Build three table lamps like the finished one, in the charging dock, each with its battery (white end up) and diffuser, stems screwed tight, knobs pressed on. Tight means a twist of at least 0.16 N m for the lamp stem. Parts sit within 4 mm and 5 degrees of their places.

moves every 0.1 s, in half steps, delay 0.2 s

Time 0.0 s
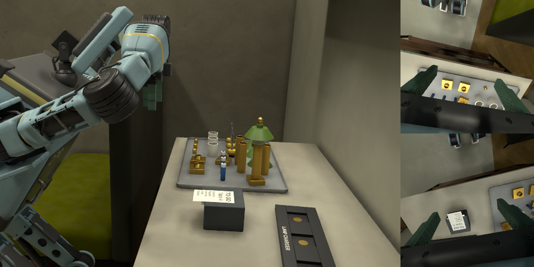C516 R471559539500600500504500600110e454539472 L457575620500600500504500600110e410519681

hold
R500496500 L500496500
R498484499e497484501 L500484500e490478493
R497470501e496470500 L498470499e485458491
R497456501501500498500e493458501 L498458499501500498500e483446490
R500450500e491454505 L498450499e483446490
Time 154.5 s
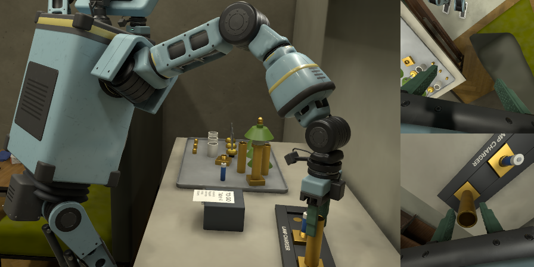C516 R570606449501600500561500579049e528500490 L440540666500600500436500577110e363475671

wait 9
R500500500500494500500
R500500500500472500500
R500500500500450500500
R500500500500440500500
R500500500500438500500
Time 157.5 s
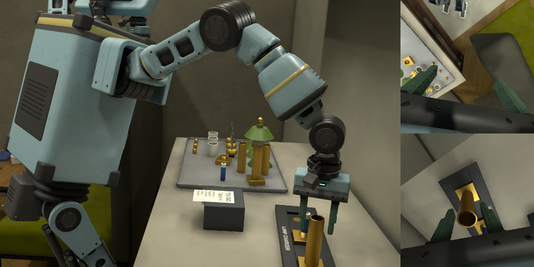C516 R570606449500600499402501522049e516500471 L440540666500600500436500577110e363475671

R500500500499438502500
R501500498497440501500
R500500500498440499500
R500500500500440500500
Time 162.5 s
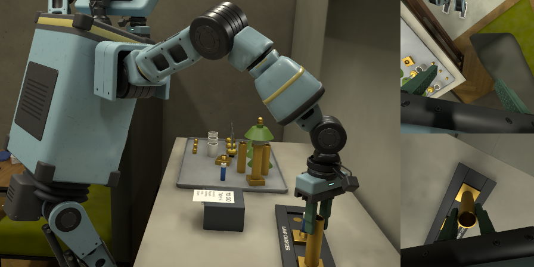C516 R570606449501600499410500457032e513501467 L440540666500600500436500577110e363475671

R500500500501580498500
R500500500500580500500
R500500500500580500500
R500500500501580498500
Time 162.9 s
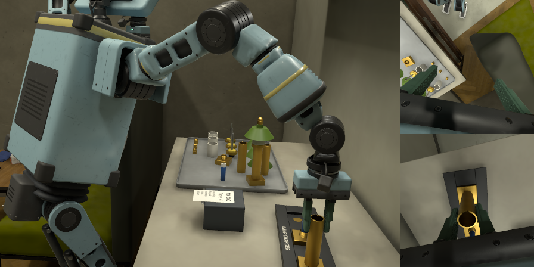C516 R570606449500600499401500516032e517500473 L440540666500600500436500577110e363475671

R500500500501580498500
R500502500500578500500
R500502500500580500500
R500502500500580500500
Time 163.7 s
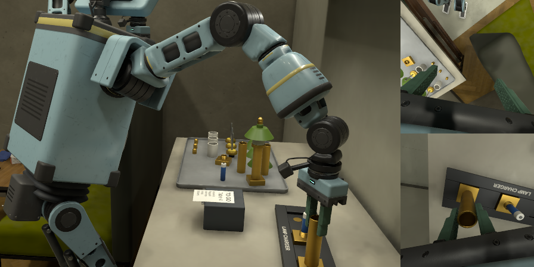C516 R570606449500600500479500598032e524499483 L440540666500600500436500577110e363475671

R500500500500580500500
R500502500500578500500
R499502502500572500500
R500500500500544500500
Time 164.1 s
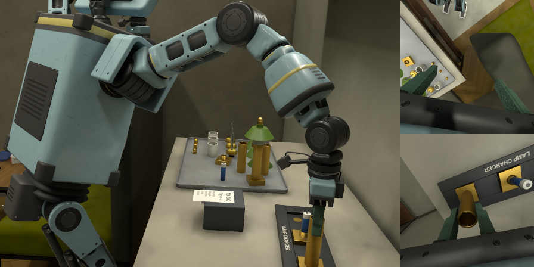C516 R570606449501600500538500593032e527500489 L440540666500600500436500577110e363475671

hold
hold
R500500500500500500517
hold
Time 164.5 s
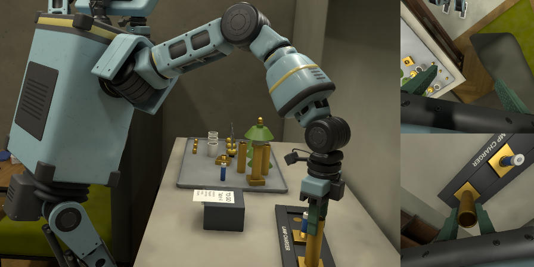C516 R570606449501600500561500579032e528501491 L440540666500600500436500577110e363475671

hold
hold
hold
hold
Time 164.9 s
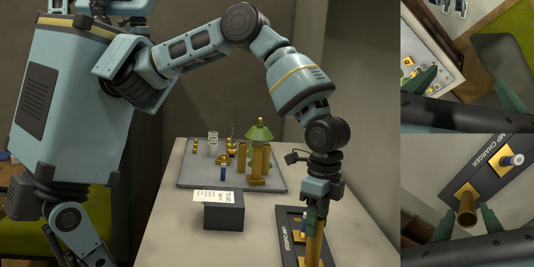C516 R570606449501600500561500579049e528501491 L440540666500600500436500577110e363475671

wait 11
R500500500500494500500
R500500500500472500500
R500500500500450500500
R500500500500440500500
R500500500500438500500
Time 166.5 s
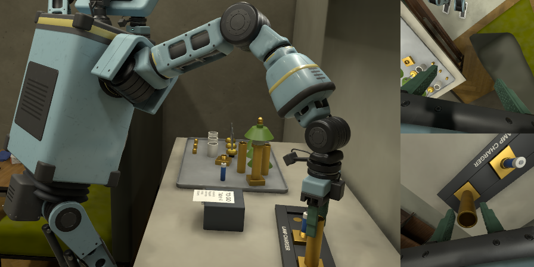C516 R570606449501600500549500587049e527500489 L440540666500600500436500577110e363475671

R500500500500438500500
R500500500499438502500
R500500500499438502500
R500500500500438500500
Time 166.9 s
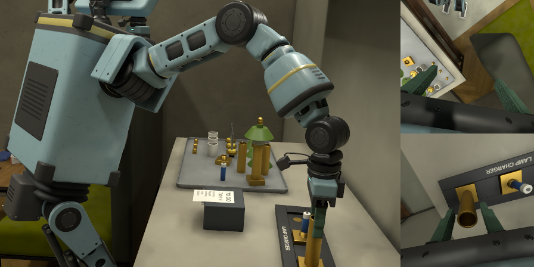C516 R570606449500600500505500600049e525499485 L440540666500600500436500577110e363475671

R500500500500438500500
R500500500498438499500
R500500500498438499500
R500500500500440500500
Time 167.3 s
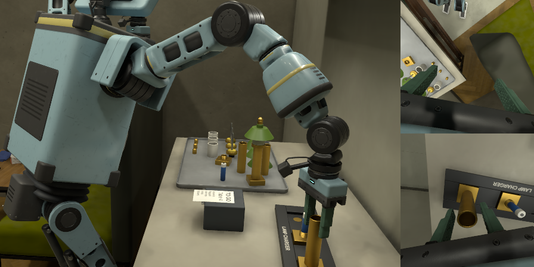C516 R570606449500600500459500591049e522499481 L440540666500600500436500577110e363475671

R500500500500440500500
R500500500499440502500
R500500500499438502500
R502500501500438500500
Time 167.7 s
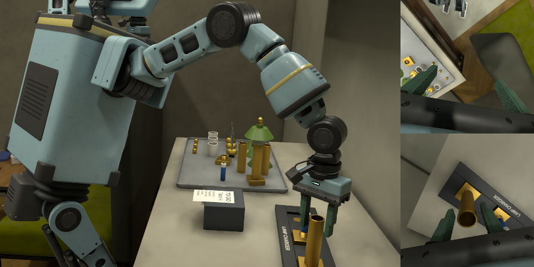C516 R570606449501600499423501563049e519499477 L440540666500600500436500577110e363475671

R500500500500438500500
R498500499500440500500
R500500500500440500500
R500500500500438500500
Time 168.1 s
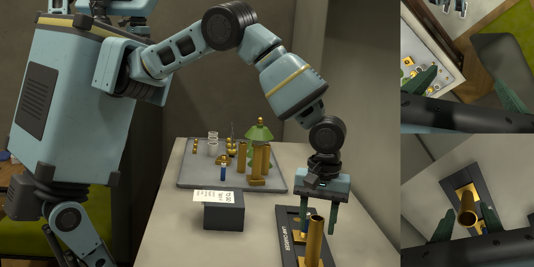C516 R570606449500600499402500522049e517499473 L440540666500600500436500577110e363475671

R500500500500438500500
R500502500500438500500
R500500500498438499500
R501500498498438499500
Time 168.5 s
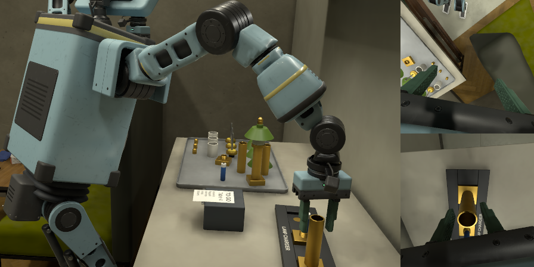C516 R570606449501600500403500476049e514501469 L440540666500600500436500577110e363475671

R500500500499440502500
R500500500499440502500
R500500500500444500500
R500500500500466500500
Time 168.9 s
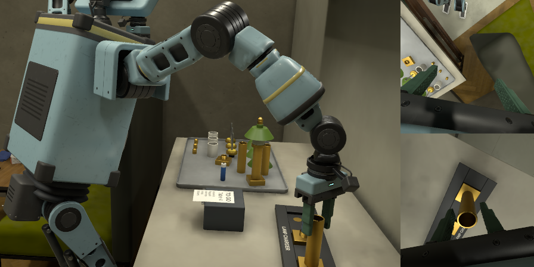C516 R570606449500600499424500435049e512502465 L440540666500600500436500577110e363475671

hold
R500500500
hold
hold
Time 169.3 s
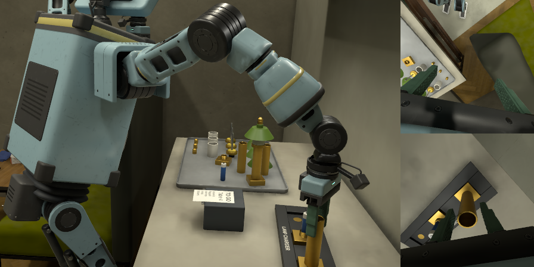C516 R570606449501600499440500420049e511503464 L440540666500600500436500577110e363475671

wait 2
R500500500500500500496
hold
R500500500500500500496
hold
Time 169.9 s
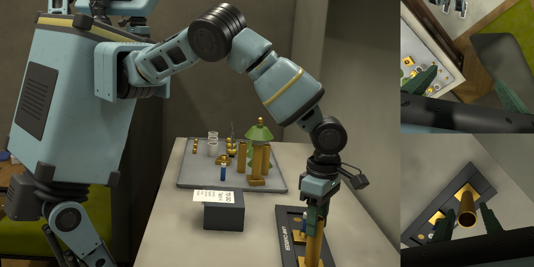C516 R570606449501600499439500421045e511503464 L440540666500600500436500577110e363475671

R500500500500500500496
hold
R500500500500500500496
hold
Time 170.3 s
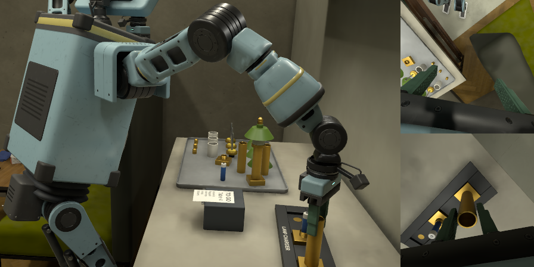C516 R570606449501600499439500421037e511503464 L440540666500600500436500577110e363475671

R500500500500500500496
hold
R500500500500500500496
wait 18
R500500500500508500500
R498500499500536500500
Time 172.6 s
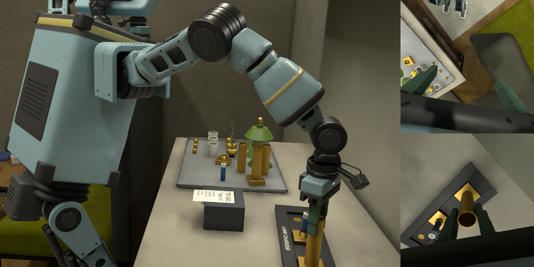C516 R570606449501600499439500421032e511503464 L440540666500600500436500577110e363475671

R498500499500566500500
R500500500500578500500
R500500500500580500500
R500500500500580500500
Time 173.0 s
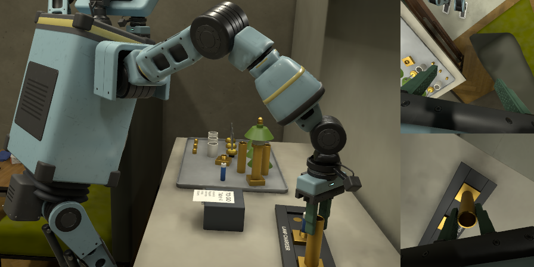C516 R570606449501600499413500451032e513501467 L440540666500600500436500577110e363475671

R500500500500580500500
R500500500500580500500
R500500500501580498500
R500500500501578498500
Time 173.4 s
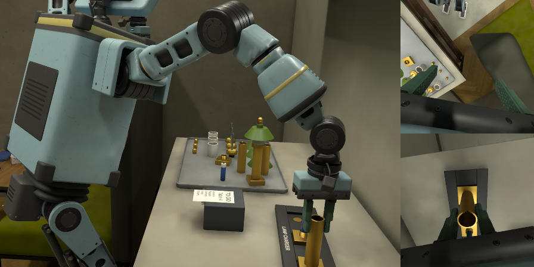C516 R570606449500600499400500509032e517500472 L440540666500600500436500577110e363475671

R500502500500578500500
R500502500500580500500
R500502500500580500500
R500500500500578500500
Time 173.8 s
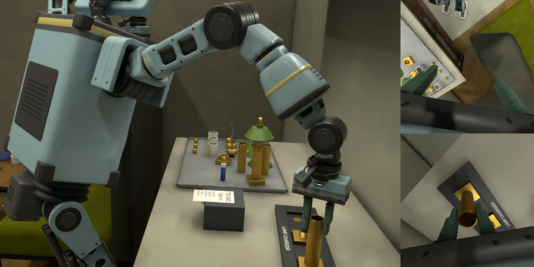C516 R570606449500600500423500564032e520499478 L440540666500600500436500577110e363475671

R500500500500580500500
R500500500500580500500
R500500500500580500500
R500500500500578500500
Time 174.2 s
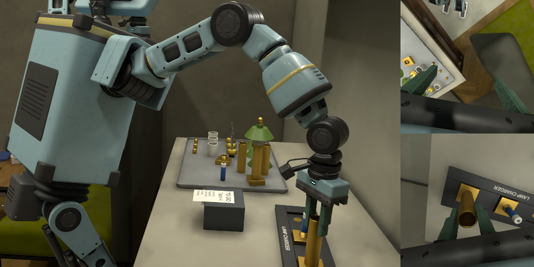C516 R570606449500600500472500596032e524499483 L440540666500600500436500577110e363475671

R500500500500580500500
R499500502500580500500
R499500502500580500500
R500500500500572500500
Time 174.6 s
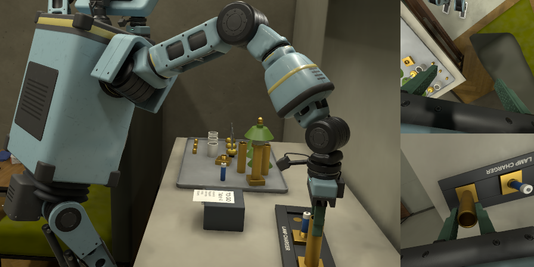C516 R570606449501600500531500595032e527500489 L440540666500600500436500577110e363475671

R500500500500542500500
R500500500500514500500
hold
hold
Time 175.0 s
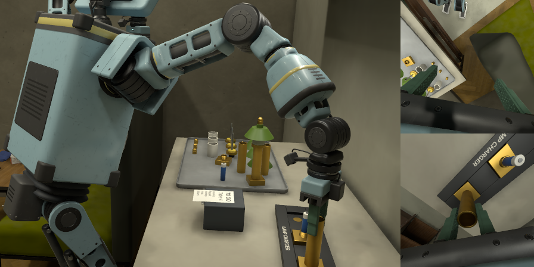C516 R570606449501600500561500579032e529501493 L440540666500600500436500577110e363475671

R500500500500500500517
hold
hold
hold
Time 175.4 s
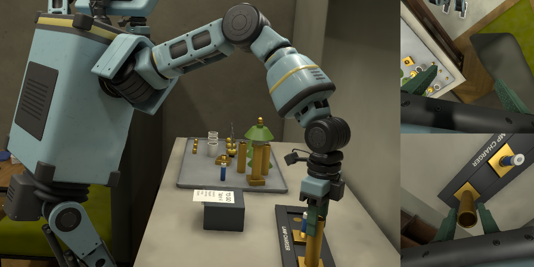C516 R570606449501600500561500579049e529501493 L440540666500600500436500577110e363475671

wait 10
R500500500500494500500
R500500500500472500500
R500500500500450500500
R500500500500438500500
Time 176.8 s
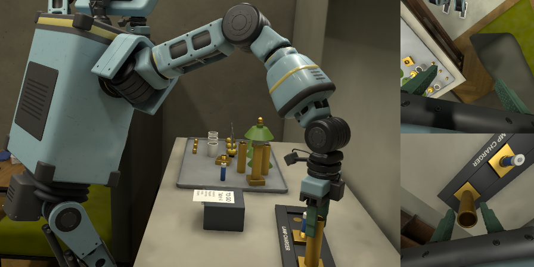C516 R570606449501600500558500582049e529501492 L440540666500600500436500577110e363475671

R500500500500438500500
R500500500500438500500
R500500500499438502500
R502500501497438501500
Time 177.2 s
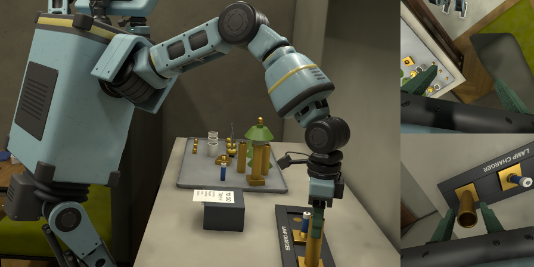C516 R570606449501600500516500599049e526500487 L440540666500600500436500577110e363475671

R500500500500440500500
R500500500500440500500
R501500498500438500500
R500500500500438500500
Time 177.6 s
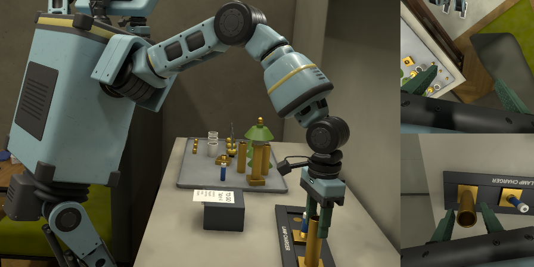C516 R570606449500600500470500596049e524499483 L440540666500600500436500577110e363475671

R500500500500438500500
R500500500500438500500
R500500500500440500500
R500500500498438499500
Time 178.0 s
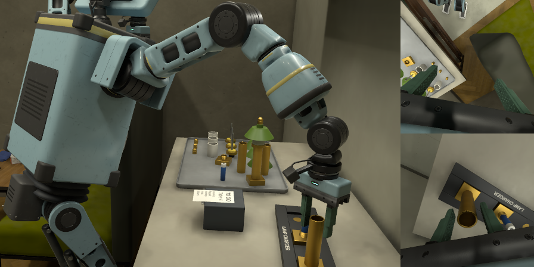C516 R570606449500600500431500572049e521499479 L440540666500600500436500577110e363475671

R500500500498438499500
R500500500499438502500
R500500500499440502500
R500500500500438500500
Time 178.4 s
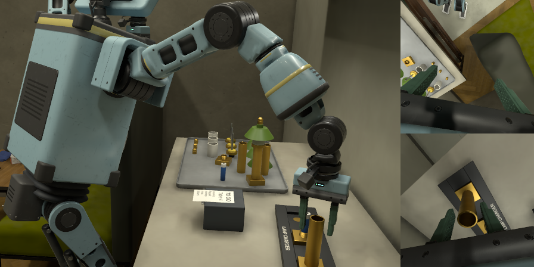C516 R570606449501600499406501533049e518499475 L440540666500600500436500577110e363475671

R500500500500438500500
R500500500500440500500
R500500500500440500500
R498500499500438500500
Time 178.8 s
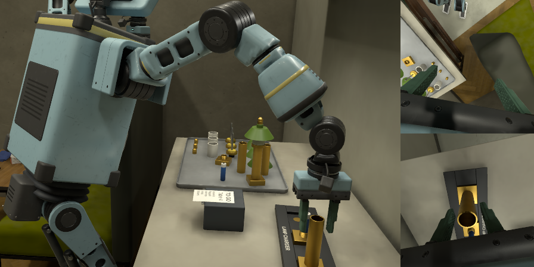C516 R570606449501600499401500487049e515500471 L440540666500600500436500577110e363475671

R498500499500438500500
R500500500500440500500
R499502502497440501500
R500502500497444501500
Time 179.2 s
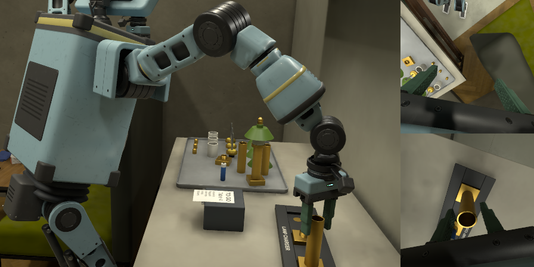C516 R570606449501600500417500444049e513501467 L440540666500600500436500577110e363475671

R500500500500466500500
hold
hold
R502500501500500500500
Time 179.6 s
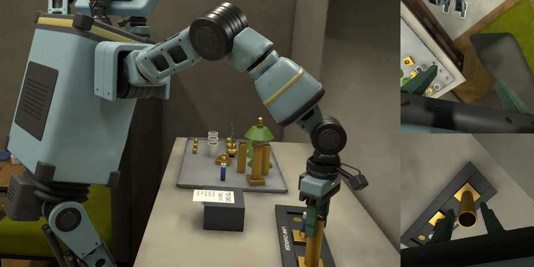C516 R570606449501600499439500421049e511502465 L440540666500600500436500577110e363475671

hold
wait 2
R498500499500500500496
hold
hold
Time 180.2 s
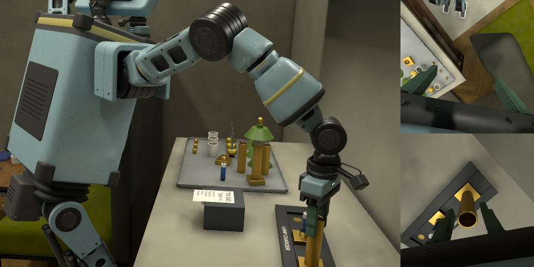C516 R570606449501600499439500421049e511502465 L440540666500600500436500577110e363475671

R502500501500500500496
hold
R500500500500500500496
hold
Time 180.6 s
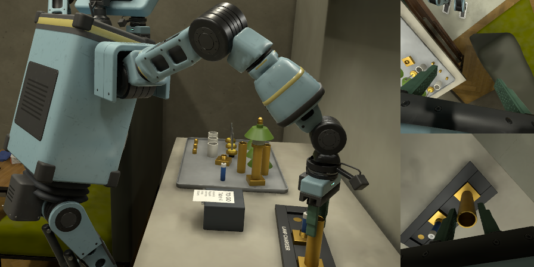C516 R570606449501600499439500421041e512502465 L440540666500600500436500577110e363475671

R500500500500500500496
hold
R500500500500500500496
hold
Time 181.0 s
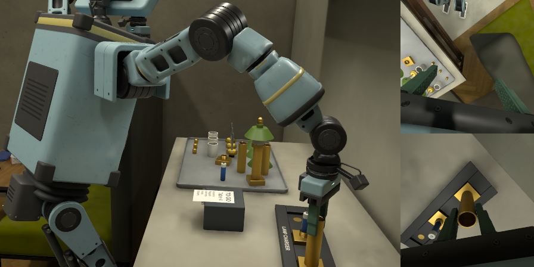C516 R570606449501600499439500421032e512502465 L440540666500600500436500577110e363475671

R500500500500500500496
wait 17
R500500500500504500500
R500500500500520500500
R500500500500536500500
R500500500500542500500
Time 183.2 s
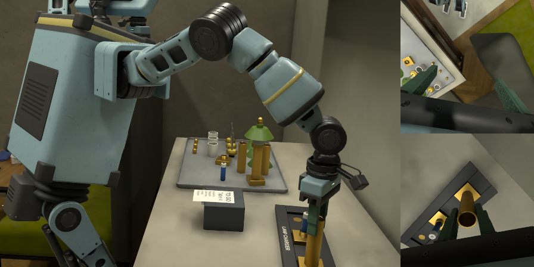C516 R570606449501600499434500425032e512502465 L440540666500600500436500577110e363475671

R500500500500542500500
R500500500500542500500
R500500500500538500500
R500500500500524500500
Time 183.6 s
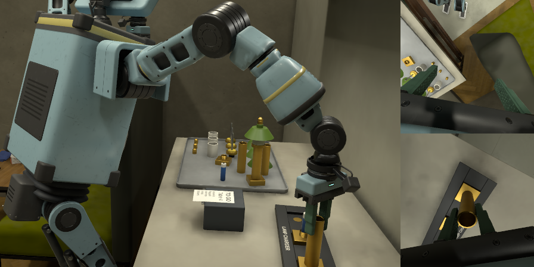C516 R570606449500600499414500449032e514501468 L440540666500600500436500577110e363475671

hold
hold
R500500500500500500517
hold
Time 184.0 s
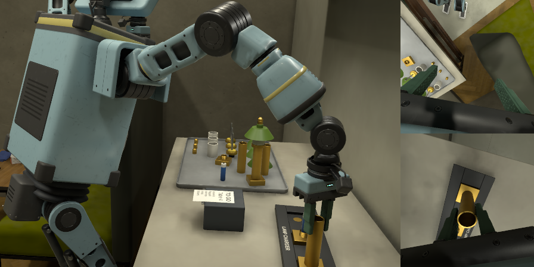C516 R570606449500600499409500458032e514501469 L440540666500600500436500577110e363475671

hold
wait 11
R500500500500500500496
hold
hold
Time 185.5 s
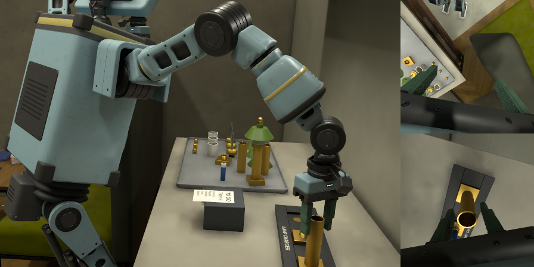C516 R570606449500600499409500458049e514501469 L440540666500600500436500577110e363475671

R500500500500500500496
hold
R500500500500500500496
hold
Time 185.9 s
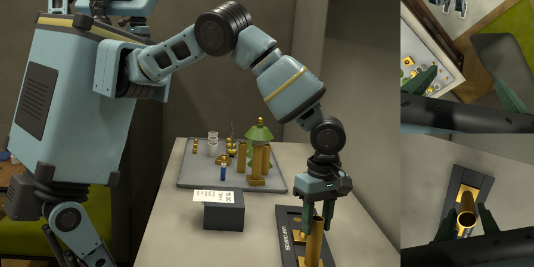C516 R570606449500600499409500458041e514501469 L440540666500600500436500577110e363475671

R500500500500500500496
hold
R500500500500500500496
hold
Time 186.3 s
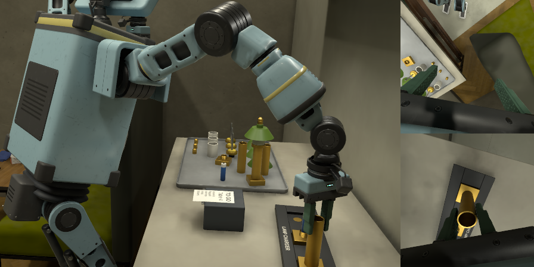C516 R570606449500600499409500458032e514501469 L440540666500600500436500577110e363475671

hold
hold
R500500500500500500496
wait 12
R500500500500502500500
R500500500500514500500
R500500500500526500500
R500500500500530500500
R500500500501530498500
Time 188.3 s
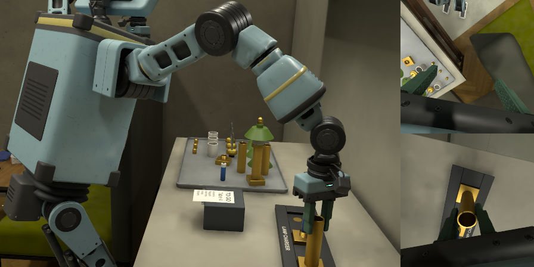C516 R570606449500600499406500467032e515501470 L440540666500600500436500577110e363475671

R500500500501532498500
R500500500500532500500
R500500500500532500500
R501500498501532498500
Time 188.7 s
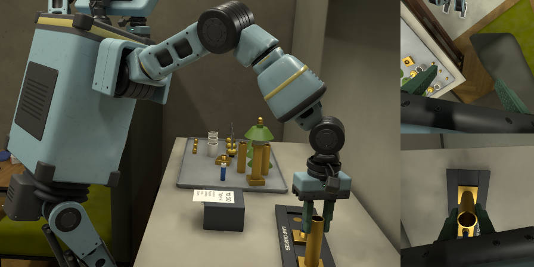C516 R570606449500600499401500490031e516500472 L440540666500600500436500577110e363475671

R500500500501528498500
R500500500500520500506
R502500501500514500500
R500500500500512500500
